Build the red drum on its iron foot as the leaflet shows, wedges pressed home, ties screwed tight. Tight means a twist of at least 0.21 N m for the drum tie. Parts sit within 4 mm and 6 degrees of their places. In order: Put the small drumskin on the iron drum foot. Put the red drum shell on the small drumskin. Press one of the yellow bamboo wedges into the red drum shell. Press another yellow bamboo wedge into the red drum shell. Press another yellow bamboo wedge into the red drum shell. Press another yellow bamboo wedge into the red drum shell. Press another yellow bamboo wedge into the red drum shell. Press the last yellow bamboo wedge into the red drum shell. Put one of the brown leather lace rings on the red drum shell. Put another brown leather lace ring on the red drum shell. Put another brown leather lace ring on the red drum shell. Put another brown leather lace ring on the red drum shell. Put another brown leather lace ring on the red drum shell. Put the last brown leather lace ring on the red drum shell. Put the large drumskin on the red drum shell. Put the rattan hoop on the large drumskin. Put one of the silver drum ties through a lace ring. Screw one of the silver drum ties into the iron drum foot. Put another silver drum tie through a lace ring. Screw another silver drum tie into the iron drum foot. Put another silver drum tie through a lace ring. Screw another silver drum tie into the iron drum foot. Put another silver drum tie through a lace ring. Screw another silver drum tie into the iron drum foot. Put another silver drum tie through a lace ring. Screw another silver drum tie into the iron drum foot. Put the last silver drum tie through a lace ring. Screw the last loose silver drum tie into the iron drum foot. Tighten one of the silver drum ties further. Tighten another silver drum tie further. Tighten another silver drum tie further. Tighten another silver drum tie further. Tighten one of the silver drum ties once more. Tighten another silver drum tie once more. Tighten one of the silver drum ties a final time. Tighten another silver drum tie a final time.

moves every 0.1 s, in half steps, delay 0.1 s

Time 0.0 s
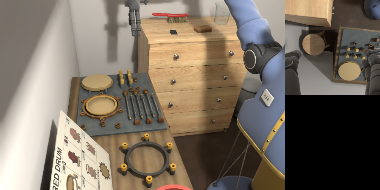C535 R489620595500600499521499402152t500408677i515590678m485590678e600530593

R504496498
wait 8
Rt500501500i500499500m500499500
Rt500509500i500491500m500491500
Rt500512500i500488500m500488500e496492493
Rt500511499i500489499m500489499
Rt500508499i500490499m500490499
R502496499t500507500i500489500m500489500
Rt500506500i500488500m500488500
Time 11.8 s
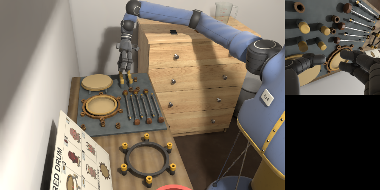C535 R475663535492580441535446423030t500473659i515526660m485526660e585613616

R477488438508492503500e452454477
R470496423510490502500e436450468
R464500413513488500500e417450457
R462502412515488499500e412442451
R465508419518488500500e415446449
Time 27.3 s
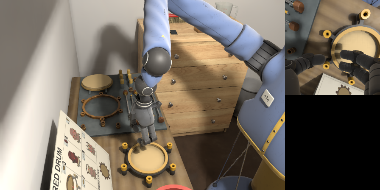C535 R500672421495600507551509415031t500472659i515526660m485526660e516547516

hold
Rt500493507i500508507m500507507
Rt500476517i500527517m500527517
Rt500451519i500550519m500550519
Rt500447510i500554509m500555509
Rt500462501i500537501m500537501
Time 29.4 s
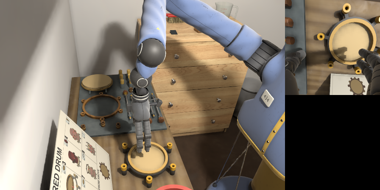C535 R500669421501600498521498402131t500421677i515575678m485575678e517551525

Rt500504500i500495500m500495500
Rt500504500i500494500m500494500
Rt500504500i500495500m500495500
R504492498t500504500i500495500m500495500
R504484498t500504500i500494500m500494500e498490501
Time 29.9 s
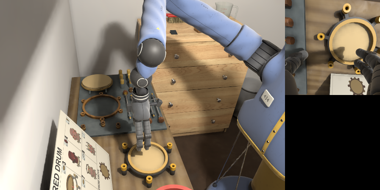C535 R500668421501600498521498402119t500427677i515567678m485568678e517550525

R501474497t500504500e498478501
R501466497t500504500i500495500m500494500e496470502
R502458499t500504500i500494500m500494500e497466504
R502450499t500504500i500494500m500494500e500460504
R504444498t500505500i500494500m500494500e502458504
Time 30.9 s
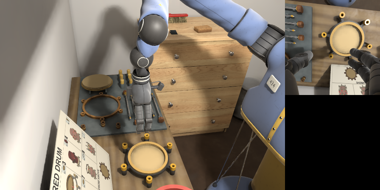C535 R500648421501600498521498402089t500440677i515552678m485551678e518529525

R503456496t500505500i500495500m500495500e498462501
R503458496t500504500i500495500m500495500e498464501
R502460499t500505500i500495500m500495500e499466503
R502460499t500505500i500495500m500495500e497466504
R502456499t500505500i500495500m500495500e497462504
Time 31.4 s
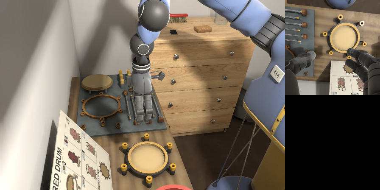C535 R500637421501600498521498402075t500447677i515544678m485544678e518519525

R504452498t500505500i500495500m500495500e499460503
R504456498t500505500i500495500m500495500e499464503
R504460498t500505500i500495500m500495500e499466503
R502462499t500505500i500495500m500495500e496466502
R502454499t500505500i500495500m500495500e499462503
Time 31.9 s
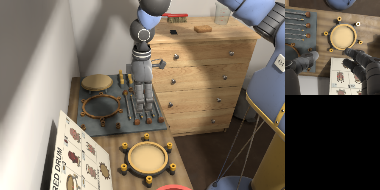C535 R500626421501600498521498402060t500454677i515537678m485537678e518508525

R502456499t500505500i500495500m500495500e499464503
R504460498t500505500i500495500m500495500e499466503
R504462498t500505500i500495500m500495500e496468502
R503456496t500505500i500495500m500495500e496464502
R503454496t500505500i500495500m500495500e499460503
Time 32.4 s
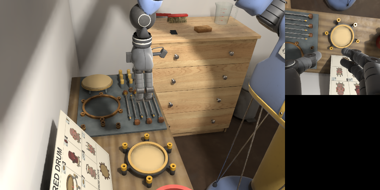C535 R500615421501600498521498402046t500462677i515530678m485530678e518497525

R504456498t500505500i500495500m500495500e499462503
R502458499t500505500i500495500m500495500e497464504
R502462499t500505500i500495500m500495500e496466502
R502470499t500505500i500495500m500495500e496470502
R504480498t500505500i500495500m500495500e496482502
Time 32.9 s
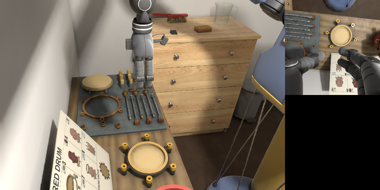C535 R500605421501600498521498402031t500469677i515523678m485523678e517486525

R504488498t500505500i500495500m500495500
Rt500505500i500495500m500495500
Rt500505500i500495500m500495500
Rt500505500i500495500m500495500
Rt500505500
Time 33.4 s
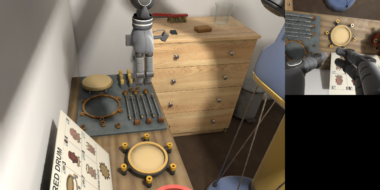C535 R500603421501600498521498402016t500477677i515515678m485515678e517485525

Rt500505500
Rt500505500
Rt500505500
Rt500502499i500498499m500498499
R508502480t500501500i500500501m500500501
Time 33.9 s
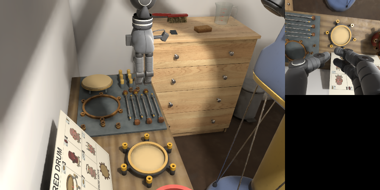C535 R500603421501600498521498402006t500484677i515513678m485513678e517485525

R513508455t500504498i500497499m500497499
R519514427t500507497i500495498m500495498
R525520409500502500500t500501500i500501500m500501500e475510416
R527522399t500498502i500502501e477510406
R527522399e479516405
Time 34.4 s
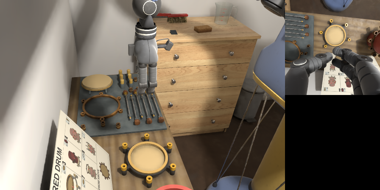C535 R504607405501600499520499402000t500488675i515510677m485510677e512487505

R529522402e481520406
R528520400498502501500e484520407
R528522400e488522407
R527522399e492524405
R527522399e496524405
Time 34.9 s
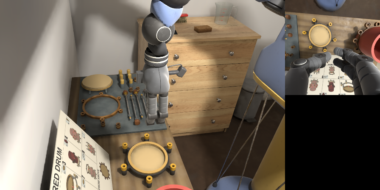C535 R510614378501600499519499402004t500486677i515512678m485513678e508491478

R528522400e499526406
R528522400498502501500e504528406
R528522400e508526406
R528522400
R528522400
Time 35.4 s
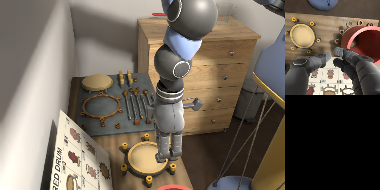C535 R517620351502600499518499402004t500486677i515512678m485513678e510497451

R526522401498502501500
R524522402e524528407
R522518417e524520420
R518512439
R512506467
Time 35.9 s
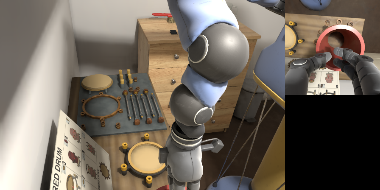C535 R523626326502600499517499401004t500486677i515512678m485513678e516503429

hold
hold
hold
hold
R502498499
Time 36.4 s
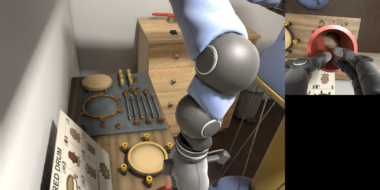C535 R523627324501600498517498401004t500486677i515512678m485513678e516504428

R500498500
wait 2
R503498501
hold
R503502501
R504516500
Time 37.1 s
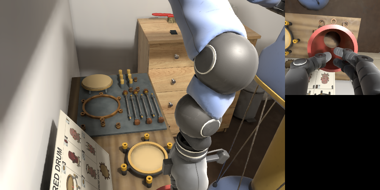C535 R523627324501600498517498401004t500486677i515512678m485513678e516504428

R504532500501500502500
R504546500
R504556500
R504568500e494544488
R503574501e494548488
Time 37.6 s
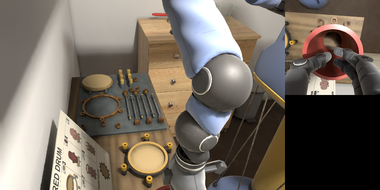C535 R524639324501600499517499401004t500486677i515512678m485513678e515513425

R503576501e494552488
R502572499
R504562498
R503548501
R503524501
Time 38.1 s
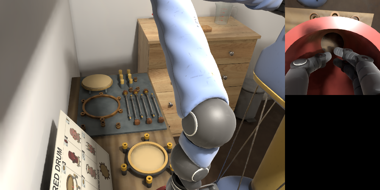C535 R524658324501600499517499401004t500486677i515512678m485513678e513525422

hold
hold
Rt500499500i500502500m500501500
Rt500490500i500511500m500510500
Rt500484500i500516500m500516500
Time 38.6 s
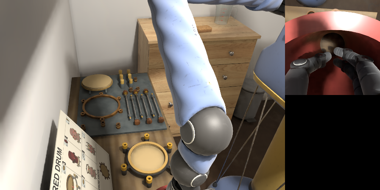C535 R524660324501600499517499401005t500485677i515513678m485513678e513525422

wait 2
R501498502t500493500i500507500
Rt500491500i500508501m500506501
Rt500490500i500510501m500507501
Rt500488501i500511501
Rt500486501i500512501m500508500
Rt500485501i500513501m500509500
Rt500484500i500514500
Rt500483501i500515501m500511501
Rt500481501i500517501m500512501
Rt500480501i500518501m500513501
Rt500479501i500519501m500513501
Rt500478500i500520500m500514500
Rt500477500i500522501m500515501
Rt500476500i500523501
Rt500474500i500525501m500517501
Rt500473500i500525500m500517500
Rt500472500i500526500m500518500
Ri500527500
Ri500529499m500520500
Rm500521500
Ri500531499
Ri500533500m500522500
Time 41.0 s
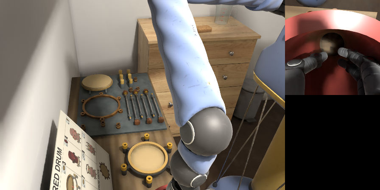C535 R524660324501600499517499401024t500478675i515524678m485524677e513526422

Rt500473499i500534500m500523500
Ri500535500m500524500
Ri500536499m500525500
Ri500537499m500526501
Rt500471500i500537498m500527500
Ri500538498m500527500
Rm500527499
Rt500470500
Rt500469500m500527499
Rm500528500
hold
Rm500529500
Rt500468501m500528499
Rm500528498
Ri500536498
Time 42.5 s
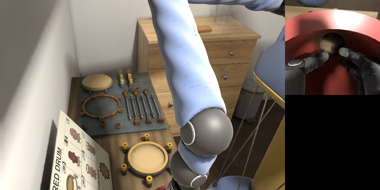C535 R524660324500600500517500401027t500477677i515525678m485527678e514525422

hold
hold
Rt500470499m500529498
hold
Rt500471499m500530499
Rm500531499
Rm500532499
hold
hold
Rm500532498
R502500499
hold
hold
R502502499m500532498
Rt500468500
R502504499m500533498
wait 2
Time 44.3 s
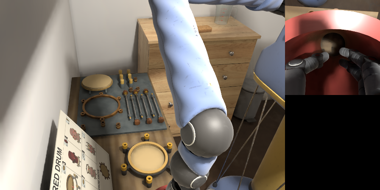C535 R524660324500600500517500401025t500480675i515526678m485528678e514526421

R504506498
hold
R503508501i500534497m500533498
hold
Rm500533498
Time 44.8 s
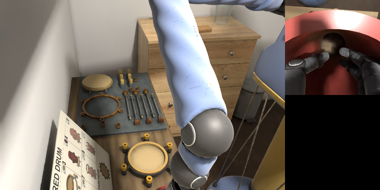C535 R524660324500600500517500401024t500480675i515525677m485528678e514526421

R503502501i500535498
R503492501
R504476498i500536499
R502458499e497474515
R503444501t500467501e500464513
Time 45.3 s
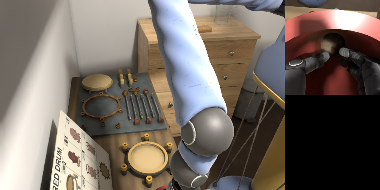C535 R524657324501600499517499401025t500480675i515527678m485529678e514523422

R504442503i500535498e501466511
R503450501
R500462500t500467500
R502476499
Rt500468500m500530498
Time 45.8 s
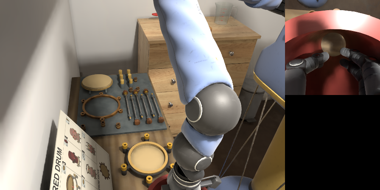C535 R524648324501600499517499401026t500480676i515528678m485530678e514517424

hold
hold
Ri500533497
Rt500469499m500529497
hold
Ri500534498m500529498
hold
hold
Rt500466501
Rm500529498
hold
Rt500466501i500534498
Rt500466501
Rt500466501
Rm500529499
hold
Rm500528499
Rm500527498
Rt500468500
Rm500526498
hold
hold
hold
Rt500468500
Rm500526499
Rt500469500
hold
Ri500533498
Ri500533497m500525498
Rt500468500
hold
Rt500468500
Ri500534498m500526499
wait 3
Rt500467501i500535499m500526500
hold
Rt500466501i500535498
hold
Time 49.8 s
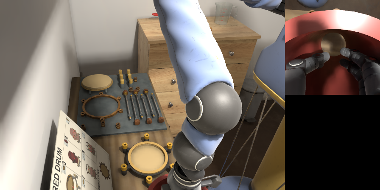C535 R524648324501600499517499401025t500481675i515527678m485530678e514517424

Ri500533497
Ri500533497m500523498
hold
hold
Rm500524499
Rt500468500
hold
hold
Rm500524500
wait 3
R497486524500502500500m500522499
R492482551
R486480579500504500500m500521499e473484570
R486478595500506500500e472478582
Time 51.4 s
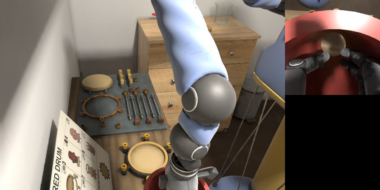C535 R522646333500600499515499401025t500481675i515527678m485530679e511515433

R484476600500506500500m500521499e472478591
R484478600502504499500e475482591
R483482599502504499500m500521499e478486590
R483484599502506499500m500520499e482484592
R485486598502506499500
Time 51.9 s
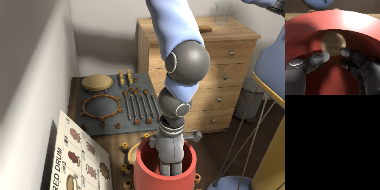C535 R517643360500600499510499401025t500481675i515527678m485529678e504509459

R485490598502506499500
R485492598503506501500t500467500
R485496598e494494589
R485498598504504498500e497494587
R484500596502506499500e499498590
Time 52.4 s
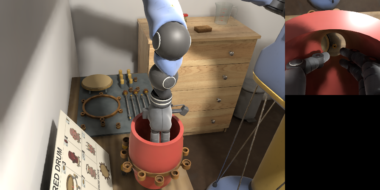C535 R513643387501600500506500400024t500481675i515527678m485529678e502508484

R486500595502506499500e502500591
R488502587502504499500t500466501m500521500e504502583
R492510558503504501500i500535498
R497516529
R501508506
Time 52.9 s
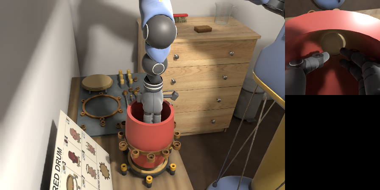C535 R510648406501600500502500400026t500480676i515528678m485529678e502510501

hold
hold
R504490500500500500500t500468500m500520500
Ri500534498
R502492499
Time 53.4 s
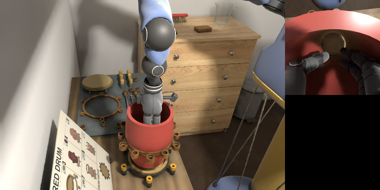C535 R510648407501600501502501400026t500480676i515528678m485530679e502510501

Ri500533497m500519499
Rm500518499
Rt500468500i500532497
hold
Rt500469500
hold
hold
Rm500518500
hold
Ri500534498
hold
hold
hold
hold
hold
hold
hold
Rt500468500m500517500
hold
hold
hold
hold
hold
hold
Rt500467501
hold
Rm500516500
hold
hold
hold
hold
Rt500468500
hold
hold
hold
Rm500515500
Rt500468500
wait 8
R505498497
R507506496
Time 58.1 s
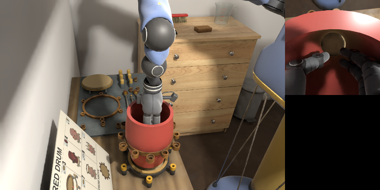C535 R509648407501600501502501400025t500481675i515527678m485529678e502511501

R505510497501500502500m500514500
R503508496
R504508498t500467501
R504508498
R502508499
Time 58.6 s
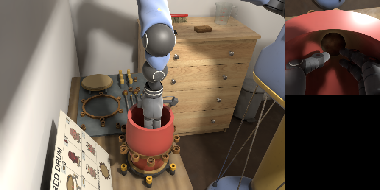C535 R510653406500600501502501400025t500480676i515527678m485529678e501514499

R502506499t500468500
R502500499
hold
hold
hold
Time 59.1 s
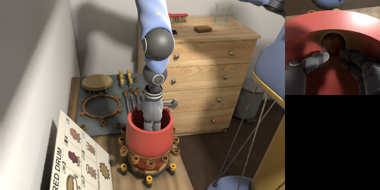C535 R510655406500600501502501400025t500481675i515527678m485529678e501516499

hold
R504494498t500469500
Ri500533498
Rm500513500
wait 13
Rt500468500
hold
hold
hold
Rm500513500
hold
hold
hold
Rt500467501m500513500
hold
hold
Ri500533497
hold
Rt500468500
Ri500534498
hold
R500494500500498500500i500535499
R497494499t500469500
hold
Ri500534498
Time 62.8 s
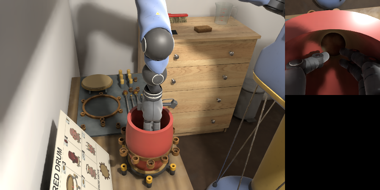C535 R510655406500600501503501400025t500480676i515527678m485528678e501516499

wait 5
Rt500474501i500528499m500511501
Rt500497502i500503501m500499501
Rt500501501i500497500m500496500
Rt500503501i500495500m500494500
Rt500505500i500494500m500494500
R502486499t500505500i500494500m500494500
R502466499i500494500m500494500e507476505
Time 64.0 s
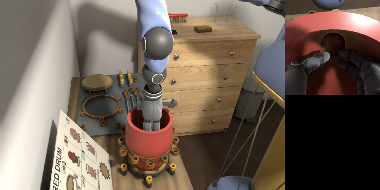C535 R510654406500600501503501400017t500483677i515523679m485523678e501515500

R502444499i500494500m500494500e512460510
R504430500t500501500i500494500m500494500e514456513
R504424498i500494500m500494500e514456515
R504422498t500505498i500496498m500496498e516456514
R501422497t500512495i500491496m500491496e517456516
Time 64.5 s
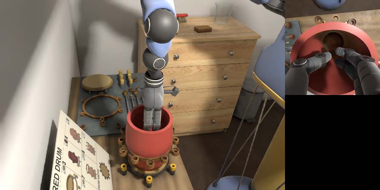C535 R510638406500600500503500400006t500486677i515514679m485514678e505502503

R501424497t500499500i500499500m500499500e518456513
R504430498
R504442498
R502460499
hold
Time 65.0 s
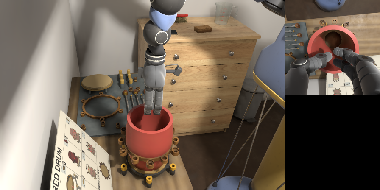C535 R510620406500600500503500400003t500486676i515512678m485512678e509492506

hold
R503498496
hold
hold
R504496495
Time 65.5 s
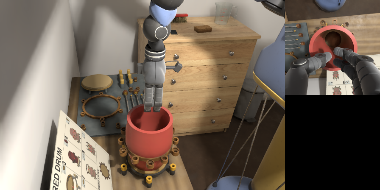C535 R509620406500600501503501400004t500486676i515512678m485512678e509492506

hold
hold
R502498504t500499500i500501500m500501500
R499500525501502502500t500490500i500510500m500510500
R496500554500504504500t500484500i500516500m500516500e509500554
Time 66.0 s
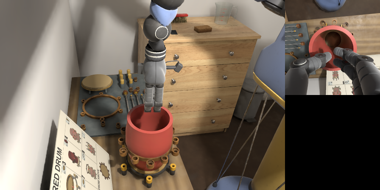C535 R509619407500600501503501400005t500485676i515513678m485513678e510492508

R492502581501506506500e515500578
R487500597501508506500e520504591
R486502604503510505500e523508598
R488502603503508505500e527510596
R489504602503508505500e532510594
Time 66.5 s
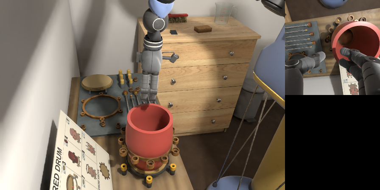C535 R506621431495600501496501400036t500470676i515528678m485528678e516493531

R487502601503508505500e536512596
R488504603503508505500e538518593
R488506603503510505500e541522594
R488512603505508506500e539528590
R488518599505508506500e539530585
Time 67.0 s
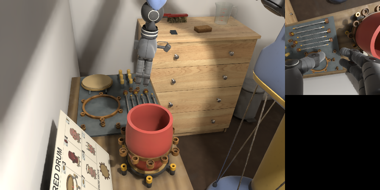C535 R502623459491600503488502401036t500470676i515528678m485529678e527497557

R488526599503508505500e544534581
R488532596503508505500e545542583
R490538595504508507500e543546575
R488544591505508506500e540546569
R489548589505508504500e540552565
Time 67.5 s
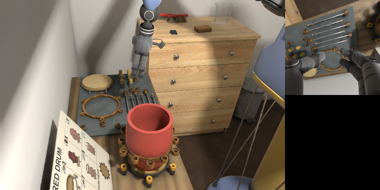C535 R498632486486599506480504402036t500470676i515528678m485529678e539507578

R489552589503508505500e544554565
R489552589504506507500e548550563
R489554589504506507500e548556559
R490554586503508505500e552576561
R489552589503508505500
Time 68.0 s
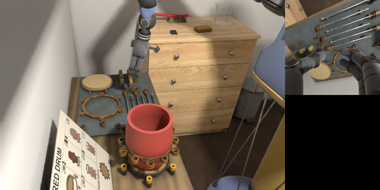C535 R495647511483598510474505404036t500470676i515528678m485529678e551522594

R489552589503506505500
R488552587504506507500
R491554579504506507500
R493554564503506505500
R495548539
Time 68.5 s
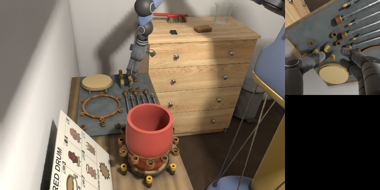C535 R492662534480597513468506406036t500470676i515528678m485529678e564535605

R500540513e502528504
R502520499e501520502
R503504496501500502500e504510503
Re504508503
hold
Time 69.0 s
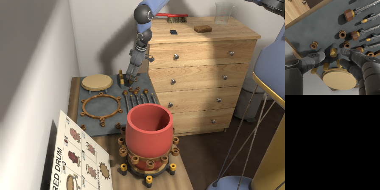C535 R491670538479597514467507406036t500470676i515528678m485529678e564539605

hold
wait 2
R502496499
R500496500
hold
hold
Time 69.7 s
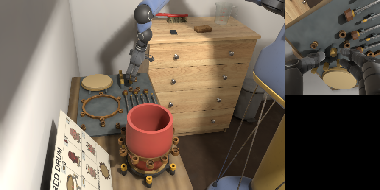C535 R491670538479597514467507406036t500470676i515528678m485529678e564539605

hold
R504514498t500508500i500491500m500492500e501516502
R504530498t500511500i500488500m500488500e498530501
R502538499t500511500i500488500m500488500e504536503
R502532499t500501500i500498500m500499500e502534504
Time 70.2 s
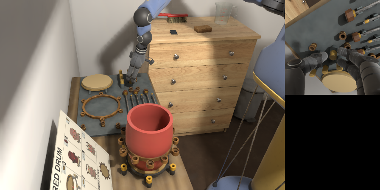C535 R491675538479597514466507406016t500480676i515518678m485519678e564543605

R504518500t500505499i500496499m500496499
R504504498501500502500t500508497i500494497m500493497
Rt500512496i500491497m500490497
Rt500507497i500495498m500492497
R502496499t500507498i500497499m500490497
